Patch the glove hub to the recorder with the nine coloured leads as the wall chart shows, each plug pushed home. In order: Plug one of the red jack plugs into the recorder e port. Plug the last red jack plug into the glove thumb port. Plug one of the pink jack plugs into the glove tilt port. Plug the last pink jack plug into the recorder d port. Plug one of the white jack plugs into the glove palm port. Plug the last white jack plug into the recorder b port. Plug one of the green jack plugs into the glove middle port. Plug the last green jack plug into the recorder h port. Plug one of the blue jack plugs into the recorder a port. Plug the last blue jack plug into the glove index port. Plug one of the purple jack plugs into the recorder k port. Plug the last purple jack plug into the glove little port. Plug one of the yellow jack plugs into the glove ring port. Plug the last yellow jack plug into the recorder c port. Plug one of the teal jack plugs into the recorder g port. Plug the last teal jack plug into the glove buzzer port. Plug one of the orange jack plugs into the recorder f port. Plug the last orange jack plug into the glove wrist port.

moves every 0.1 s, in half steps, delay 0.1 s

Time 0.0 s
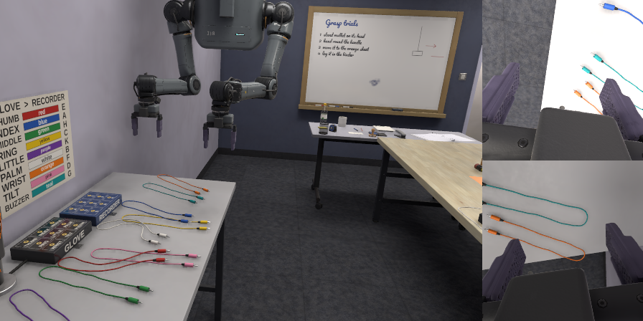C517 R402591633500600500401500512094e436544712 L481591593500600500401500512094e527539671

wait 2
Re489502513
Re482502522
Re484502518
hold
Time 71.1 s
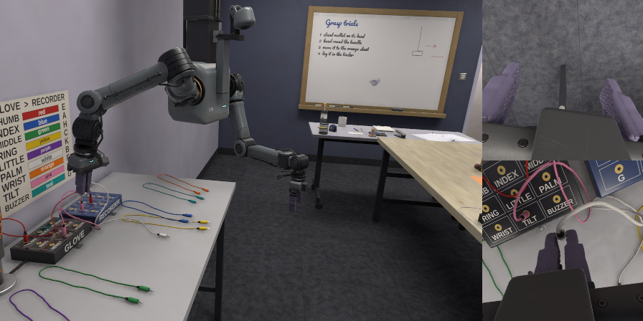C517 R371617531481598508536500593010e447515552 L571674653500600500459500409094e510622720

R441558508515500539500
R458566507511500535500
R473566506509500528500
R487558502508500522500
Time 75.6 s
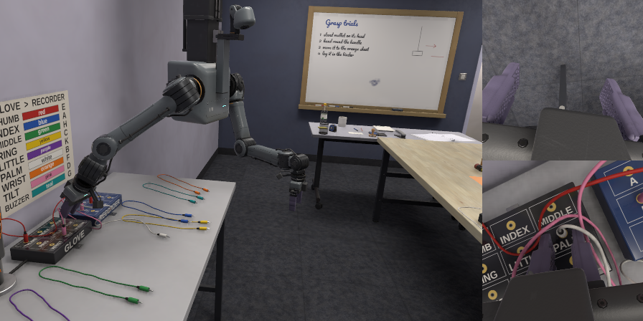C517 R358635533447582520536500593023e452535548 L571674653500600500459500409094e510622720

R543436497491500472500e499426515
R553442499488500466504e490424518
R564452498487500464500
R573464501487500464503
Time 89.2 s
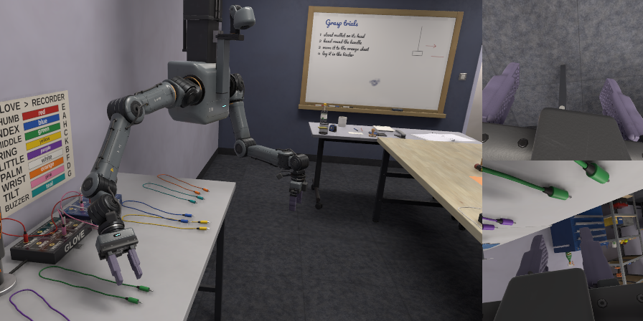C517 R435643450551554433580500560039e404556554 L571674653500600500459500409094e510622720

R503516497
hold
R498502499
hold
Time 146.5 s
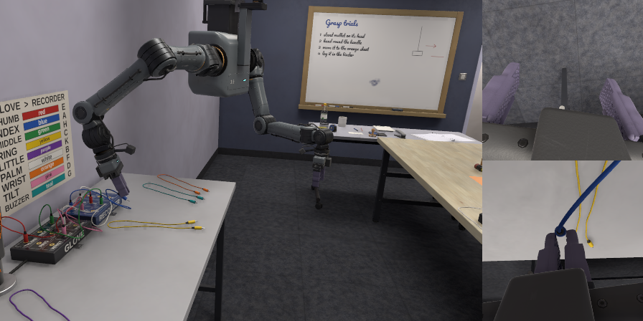C517 R402621542534594505486500599010e433508548 L593642649500600500459500409094e533590716

R401476461494500538500
R399482460494500538500
R399486460494500538500
R398494460494498538500
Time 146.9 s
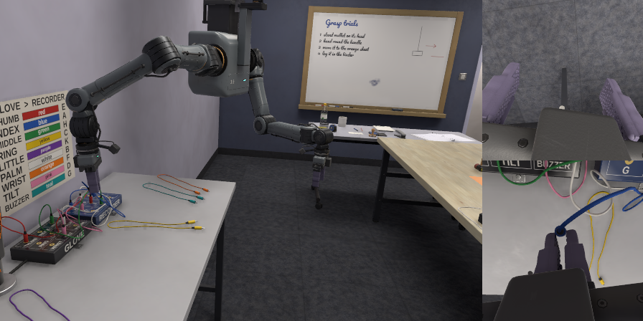C517 R380616533506600501486500599010e436506547 L593642649500600500459500409094e533590716

R398506460496498539500
R401522461496500539500
R407534463493500540500
R418554468493500540500
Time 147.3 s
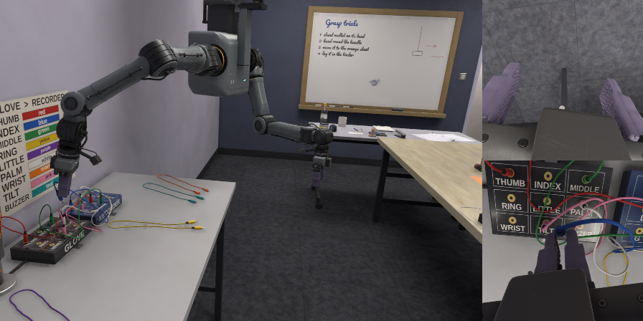C517 R361618525481598497485500599010e434508548 L593642649500600500459500409094e533590716

R435570474494500538500
R457572484494500532500
R477564492496500524500
R492548499
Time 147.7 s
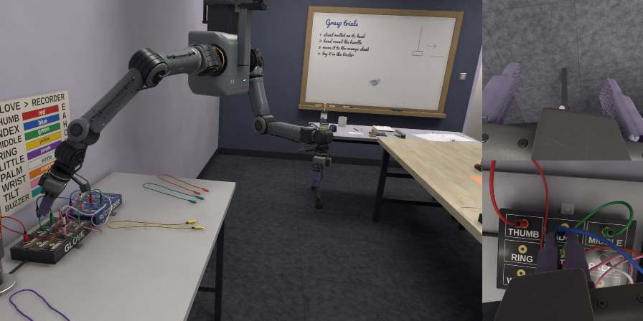C517 R345633519454588493485501599010e425516551 L593642649500600500459500409094e533590716

R499532502
R502516501
R504506499500500500500
R502502501
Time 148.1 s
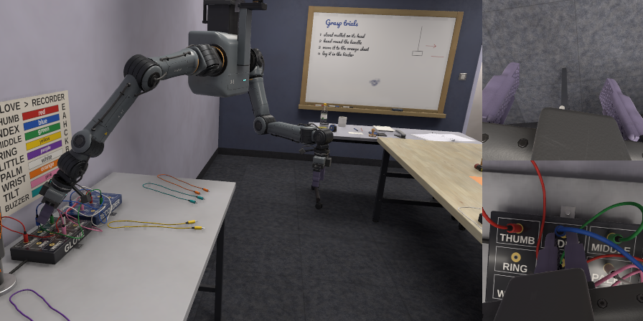C517 R345638519451587493485500599010e420520554 L593642649500600500459500409094e533590716

hold
hold
hold
R500504500
R500508500
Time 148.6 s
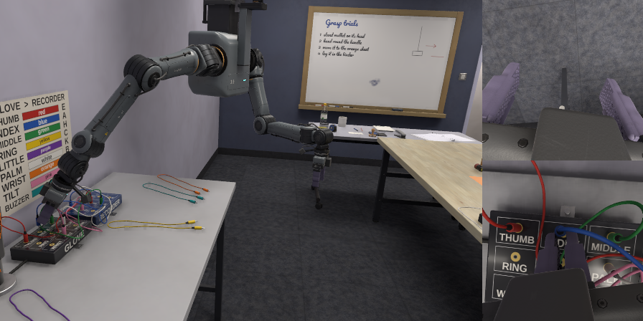C517 R345638519451587493485500599010e420520554 L593642649500600500459500409094e533590716

R502510501
R502510501
R500510500
R500512500
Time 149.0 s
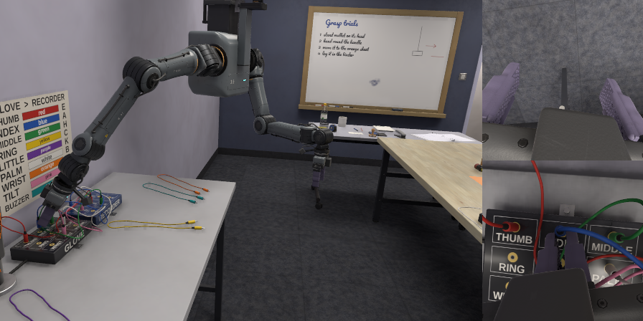C517 R345641519451587493485500599010e418522555 L593642649500600500459500409094e533590716

R500512500
R502514501
R504518501
R508518503501498498500
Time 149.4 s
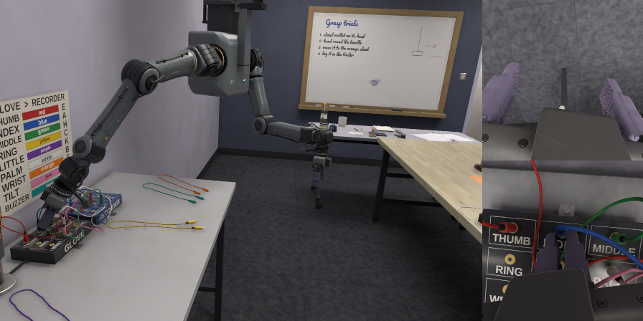C517 R345643519450586493485500599010e417524557 L593642649500600500459500409094e533589716

R513520506502498494500
R514524509
R512522508
hold
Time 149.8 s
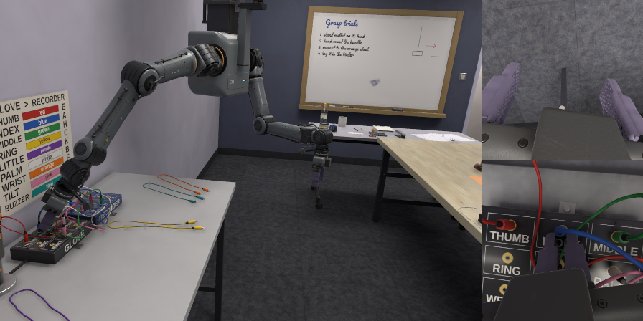C517 R345644519450586492484500599010e417525557 L593642649500600500459500409094e533589716

hold
R507510504
R504506501501500498512
R504504501
hold
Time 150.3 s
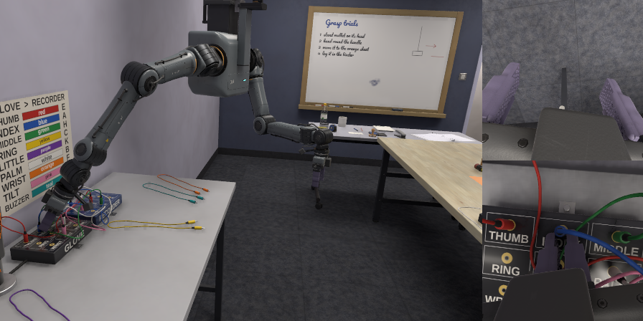C517 R345645519450586492484500599010e416526557 L593642649500600500459500409094e533590716

hold
hold
hold
R498498499
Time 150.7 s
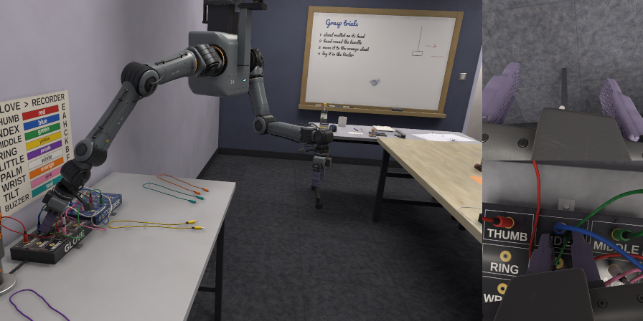C517 R346645519451587492484500599022e416526557 L594642649500600500459500409094e533590716

R500482500
R504462501499500502500
R512436502
R520416511
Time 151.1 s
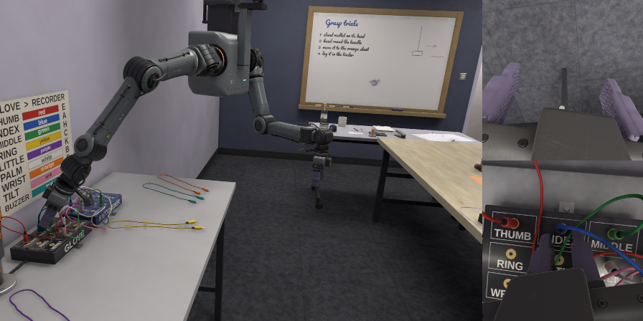C517 R346639520450586492484500599022e419522555 L593642649500600500459500409094e533590716

R530408523500502494500e580428463 Le502500501
R541410535501504490503
R548416546503508486500
R556426554503508484505
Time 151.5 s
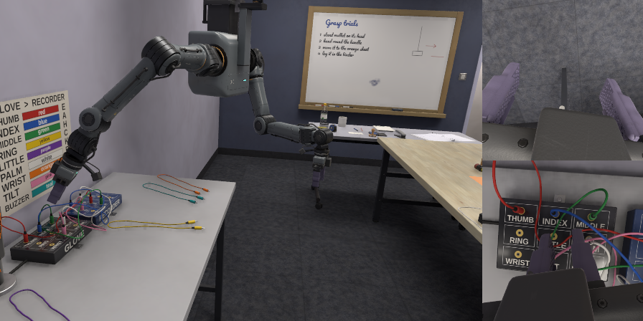C517 R354619525454589493486501599022e436506547 L593642649500600500459500409094e533590716

R563440565503508484500
R566454568503508484500
R561470564503508486500
R551482555502506488504
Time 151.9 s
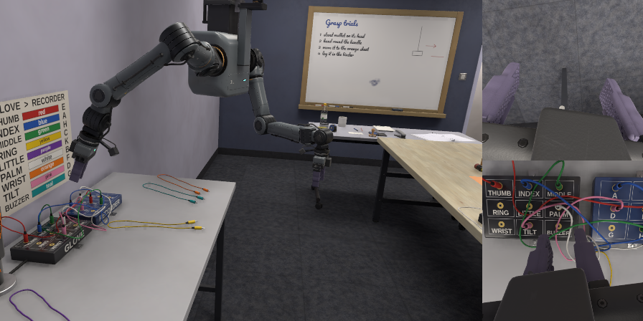C517 R368607539464593497492500600027e450496545 L593642649500600500459500409094e533590717

R540490543501504490500
R528494530501504492500
R515498518
hold
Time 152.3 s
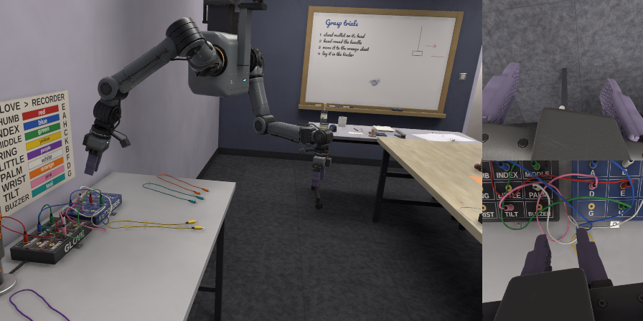C517 R375604548470595498496500600031e455492546 L593642649500600500459500409094e533590717

hold
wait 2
B499500500
B490497500
B476492500
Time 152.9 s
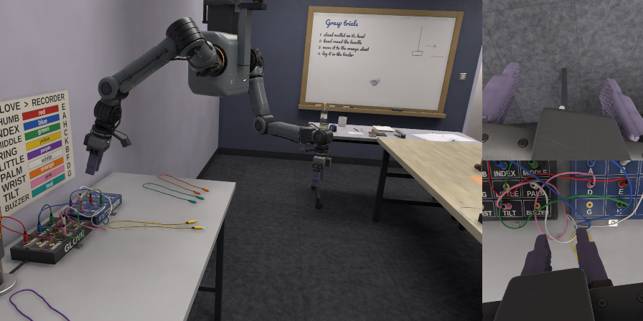C517 R376605548470596499496500600031e455492546 L593642649500600500459500409094e533590717

B463488500
B456486500
B458486500
B468489500
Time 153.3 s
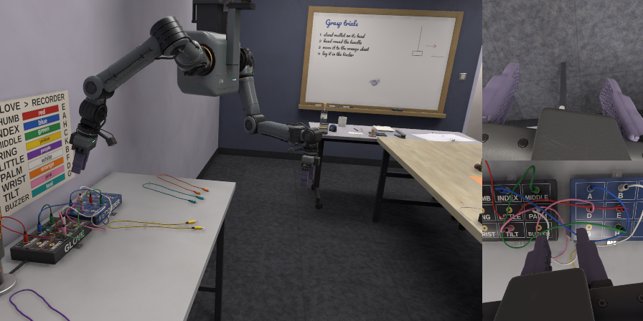C517 R360605550470595499496500600031e440492547 L578642651500600500459500409094e518590718

B484495500
hold
hold
hold
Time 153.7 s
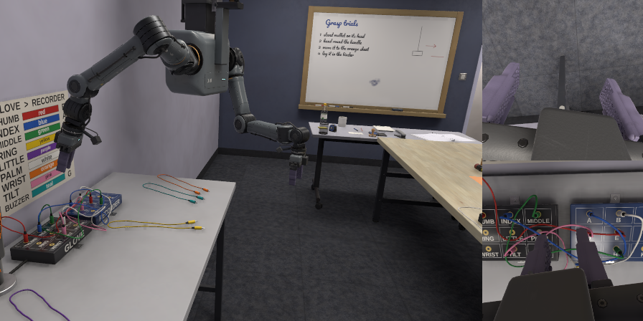C517 R351604551470596499496500600031e431492549 L568642652500600500459500409094e509590719

hold
hold
hold
hold
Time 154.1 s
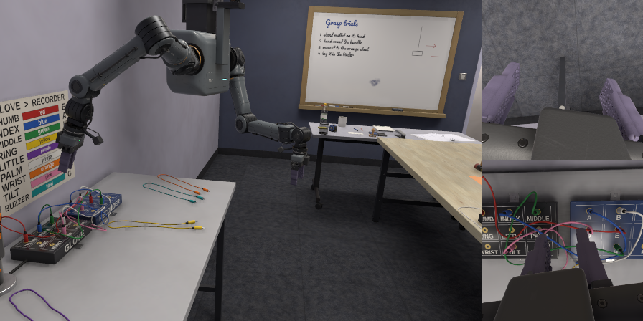C517 R352605551470595499496500600031e431492548 L569642652500600500459500409094e509590719

hold
hold
L500502500
L500506500
